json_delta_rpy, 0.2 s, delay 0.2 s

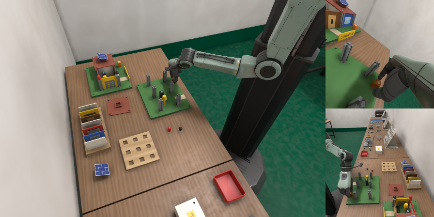R 125 -446 854, -2 -1 -100, -58 -82 2, 16, tips 20 31 149, 20 81 150, 9 53 81, -13 51 73. Base. Camera 914 95 1675, -52 -41 -75, -63 78 1

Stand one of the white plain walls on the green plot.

{"arm": {"position": {"x": -0.2, "y": 0.1, "z": 10.3}, "middle": {"middle_x": 0.8, "middle_y": -1.1, "middle_z": 0.9}, "ring": {"ring_x": 0.0, "ring_y": -0.4, "ring_z": 1.7}}}
